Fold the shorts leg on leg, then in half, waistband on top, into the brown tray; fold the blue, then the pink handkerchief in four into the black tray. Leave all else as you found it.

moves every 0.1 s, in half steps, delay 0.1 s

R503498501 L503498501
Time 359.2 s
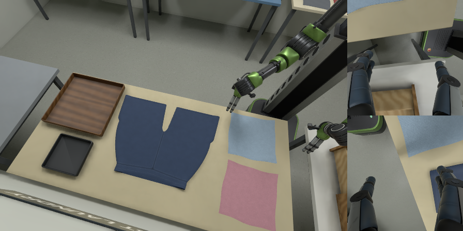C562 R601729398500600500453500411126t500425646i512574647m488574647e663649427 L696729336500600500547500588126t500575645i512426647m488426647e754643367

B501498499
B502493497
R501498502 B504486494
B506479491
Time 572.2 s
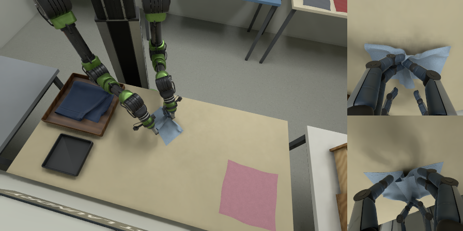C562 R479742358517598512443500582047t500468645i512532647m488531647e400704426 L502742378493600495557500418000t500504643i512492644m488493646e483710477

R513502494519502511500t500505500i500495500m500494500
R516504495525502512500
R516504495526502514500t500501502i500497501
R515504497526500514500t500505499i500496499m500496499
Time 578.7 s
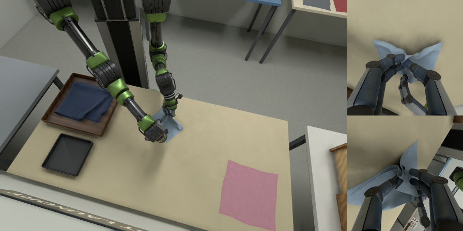C562 R489744363493567574458430559012t500487646i512516646m488516646e430663391 L502736378493600495557500418000t500504643i512492644m488494646e483710475

Rt500505500i500496500m500496500
Rt500505500i500496500m500496500
Rt500505500i500496500m500495500
Rt500506500i500496500m500495500
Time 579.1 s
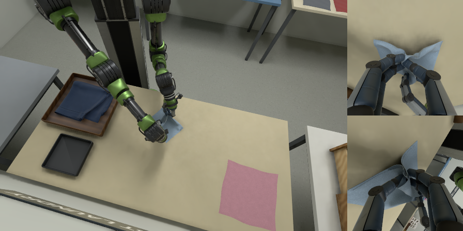C562 R489745362493567574458430559002t500492646i512511646m488512647e431663391 L502736378493600495557500418000t500504643i512492644m488494646e483710475

Rt500506499i500495500m500494500
Rt500502499i500494500m500493499
Ri500493499m500494498
Rt500503498i500492499m500497498
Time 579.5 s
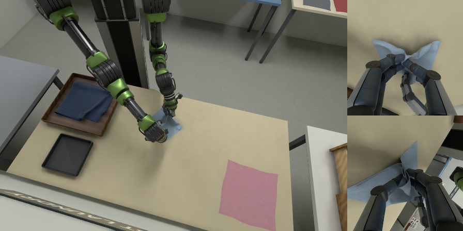C562 R489745362493567574458430559000t500492647i512509648m488510648e431663391 L502736378493600496557500418000t500504643i512492644m488494646e483710475

Ri500492499
Rt500509496i500494497m500493497
Rt500519490i500487493m500484494
Rt500529483i500479488m500477489
R495496503t500531480i500476487m500474487
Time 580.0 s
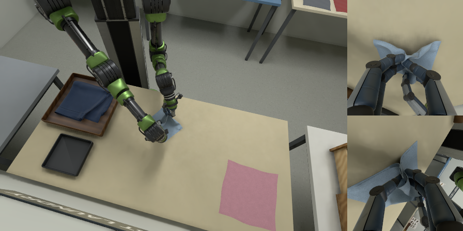C562 R489745362493567574458430559000t500492647i512506647m488510648e431663391 L502736378493600495557500418000t500504643i512492644m488494646e483710475

Ri500477487
hold
hold
hold
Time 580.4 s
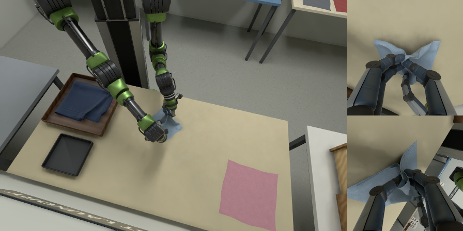C562 R489744363493567574458431559000t500492646i512506647m488510648e430664391 L502736378493600496557500418000t500504643i512492644m488494646e483710475

R498494501497500499500 L499494503
R497486502492500498500 L499490503
R493478504485502495500 L499484503498502501500
R492470506480502494500 L498480501
R490462507476502492500 L500474500497502499500
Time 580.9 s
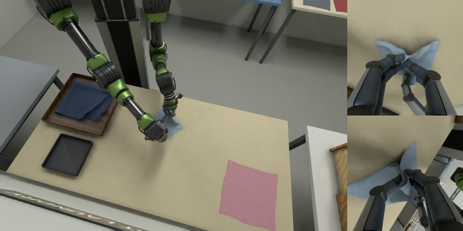C562 R489743362494569572458433561000t500492646i512506647m488510648e427671395 L502735378493600495557500418000t500504643i512492644m488494646e483710475

R490456507473502492500 L500472500497502499500
R490454507470502491500 L501470502497502499500
R490454507470502491500 L501470502497502499500
R491454508470502491500 L501470502497504499500
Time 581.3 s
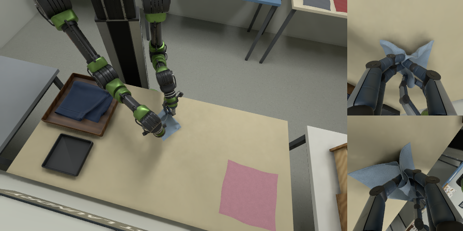C562 R488737363498580561456445571000t500493646i512506647m488510648e421684404 L503731378493600494556499417000t500504643i512492644m488494646e483710474

R491454508471502493500 L500470500
R491456508471502493500 L500470500
R492456506470502491500 L499470498497502499500
R493456507470502491500 L500470500
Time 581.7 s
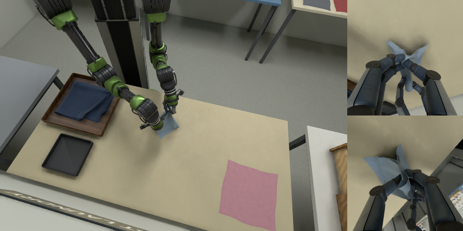C562 R487730363503589546454460580000t500493646i512506647m488509647e416691411 L503726377493600493555498416000t500504643i512492644m488493646e483710472

R493456507470502491500 L500470500497504499500
R493456507470502491500 L500470500
R493458507470502491500 L500468500498504501500
R493458507470502491500 L500466500497502499500
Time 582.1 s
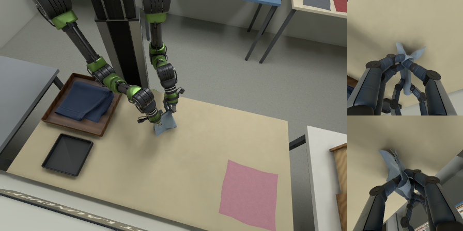C562 R486723364509595530454477586000t500493646i512506647m488509647e413696417 L503721377493599492553497416000t500504643i512492644m488493646e483711469

R493462507470502491500 L498466501497502499500
R494464506471502493500 L498468501497502499500
R496468505474502493500 L498468501
R495472503480502494500 L498474501498502501500
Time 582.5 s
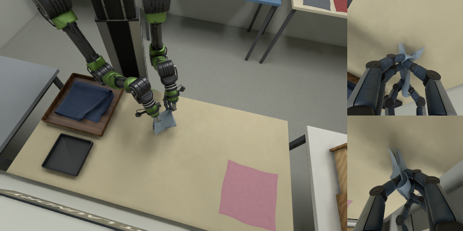C562 R485717364514598514454494589000t500493646i512506647m488509647e410699422 L503716377493599490552495415000t500504643i512492644m488493646e484711467

R497480502485500495500 L498480501
R497488502491500497500
hold
R497496502
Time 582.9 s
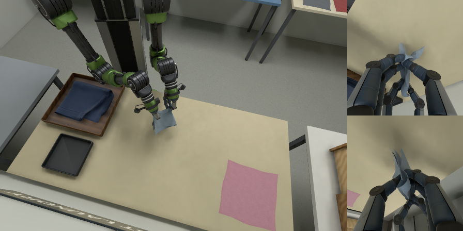C562 R485713364517599504454504589000t500493646i512506647m488509647e409701425 L503713377492599490552495414000t500504643i512492644m488493646e484711464

hold
hold
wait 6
R491498497498502501500 L491496497499502498500
R482496490497504499500 L481494489
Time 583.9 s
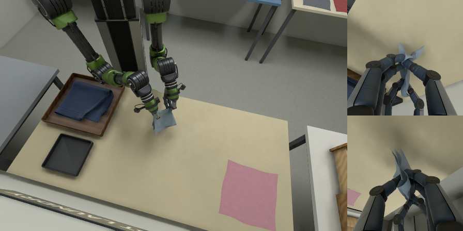C562 R485713364517598503454505589000t500493646i512506647m488509647e409701425 L503712377492599490552495414000t500504643i512492644m488493646e484711464

R468494480497506499500 L470492477499506498500
R457492471497508499500 L460490469499508498500
R444492463497510499500 L448490458499510498500
R434490457497512499500 L438488450496512498500
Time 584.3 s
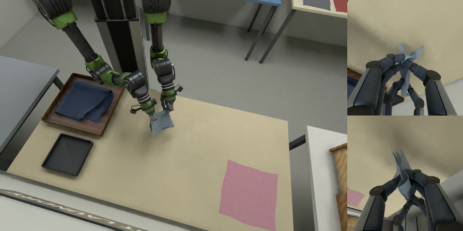C562 R480712361517599501458506590000t500493646i512506647m488509647e407701425 L498711373493599489549494413000t500504643i512492644m488493646e485711461

R423488452496514498500 L428488442496514498500
R414488449496516498500 L422486439496516498500
R410488447496518498500 L416486438497516499500
R408490448497518499500 L413486437496516501500
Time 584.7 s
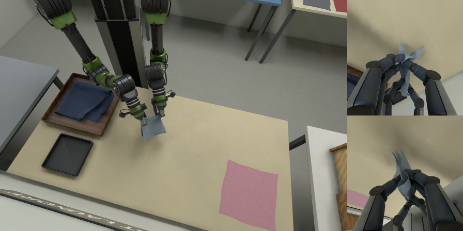C562 R468711352518598498465508593000t500493646i512506647m488509647e402703423 L487710363493599488542492409000t500504643i512492644m488493646e485711453

R409490450497518499500 L413488437496518501500
R408492451496518501500 L413488440494518499500
R407492453494518499500 L411490441494518499500
R405492455494518499500 L411490441494518499500
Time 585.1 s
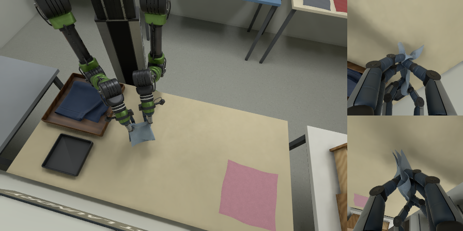C562 R454710344519598495475510596000t500493646i512506647m488509647e397704422 L474708352493599487533490406000t500504643i512492644m488493646e483710443

R406494456494518499500 L410492444494518499500
R406496456494518499500 L410494444494520499500
R406498459494520499500 L410496447494520499500
R406498459494520499500 L408496448494520502500
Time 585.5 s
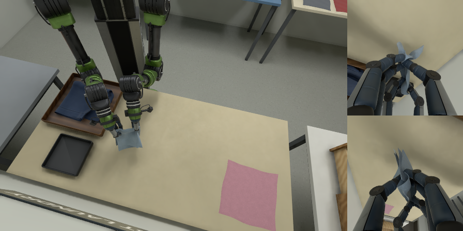C562 R439709336519598490485513598000t500493646i512506647m488509647e392705422 L459707343492599485523487403000t500503643i512492644m488493646e478707435

R405498462493520500500 L408496448494520502500
R404500463493520500500 L407498449493520500500
R403500466494520502500 L407498449493520500500
R403500466494522502500 L405498450493520500500
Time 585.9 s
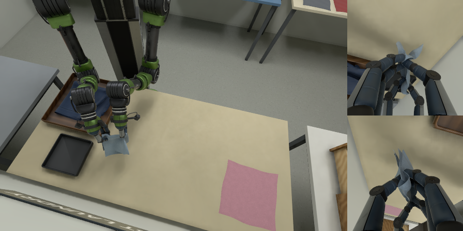C562 R423709329518597485496516599000t500493646i512506647m488509647e387706422 L444707334491598483512484402000t500503643i512492644m488493646e473705428

R401500467493522500500 L404500453493520500500
R401500467493522500500 L403500454493522500500
R401500469493522500500 L401500455492522503500
R400502472493522500500 L402498457492522503500
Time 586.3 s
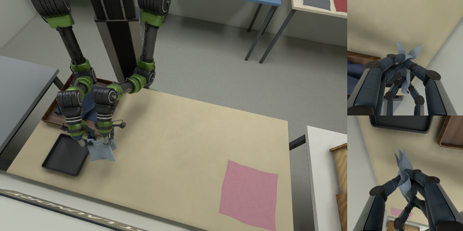C562 R407709323516596479508520598000t500493646i512506647m488509647e383706422 L428707325489597481500481402000t500503643i512492644m488493646e467701421

R401502474491522501500 L401500460492522503500
R401502477491522501500 L403500461491522501500
R402502478492522503500 L401500462491522501500
R401502481492522503500 L400500465491522501500
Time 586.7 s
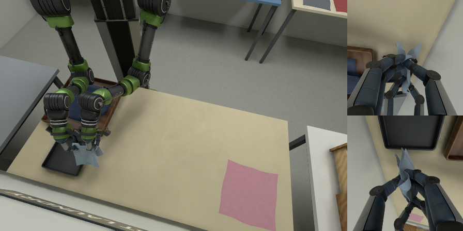C562 R391710318514595473520524595000t500493646i512506647m488509647e379706422 L412707318486597478489477403000t500503643i512492644m488493646e461696416

R402504483492522503500 L400502468489520502500
R402504486491520501500 L402502471489520502500
R401506488489520502500 L400504475491520504500
R401508491489520502500 L401506477491520504500
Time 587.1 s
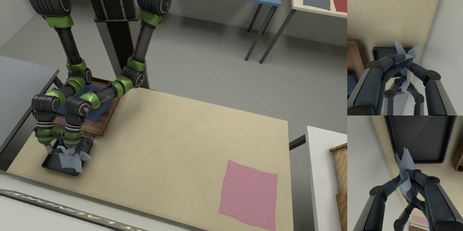C562 R374710315510594468530528591000t500493646i512506647m488508647e375707423 L396708313483595475478472407000t500503643i512492644m488493646e454691411

R405510493489520502500 L404510482491520504500
R411512496489518502500 L411510485488518503500
R422510498491516504500 L421510490489516502500
R433510501492514503500 L434508491491514504500
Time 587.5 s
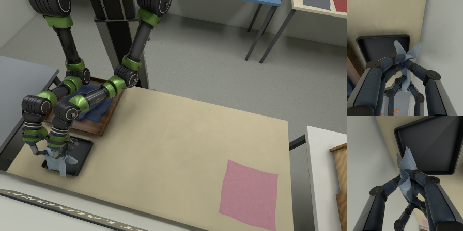C562 R359712313505592462540533586000t500494646i512506647m488508647e372707425 L380709309479594473468467411000t500503643i512492644m488493646e447686408

R449506502492512503500 L449508495492510503500
R462504501 L463504495495508503500
R478502503497506502500 L477502498
hold
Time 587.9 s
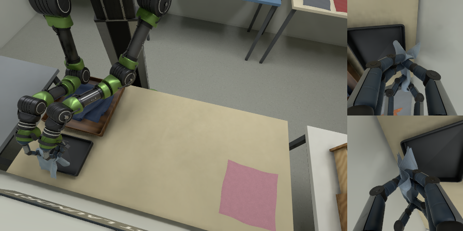C562 R350714313502591458544536582000t500494646i512506647m488508647e371708427 L371711308477593471464464414000t500503643i512492644m488493646e443682407

hold
hold
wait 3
R502502496 L506500498498500501500
R505506489498500501500 L508504494497500502500
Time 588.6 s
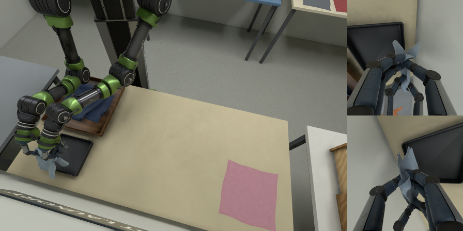C562 R349714313501591458545537581000t500494646i512506647m488508647e371708427 L370711308476592470463463415000t500503643i512492644m488493646e442681406

R506514484497498502500 L510508486495500503500
R508520480494498502500 L510514482492502503500
R508524483492500503500 L508518483
R508526487492500503500 L508524487492500503500
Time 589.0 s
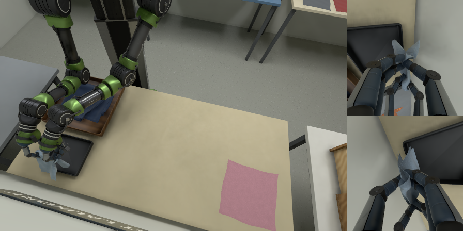C562 R350716310501590457544538581000t500494646i512506647m488508647e371708426 L371712306475591469464461415000t500503643i512492644m488493646e443682406

R507530496494500502500 L509528496494500502500
R507532503494500502500 L511530502494500502500
R507530510 L509528511
R507526514 L511528517496500501500
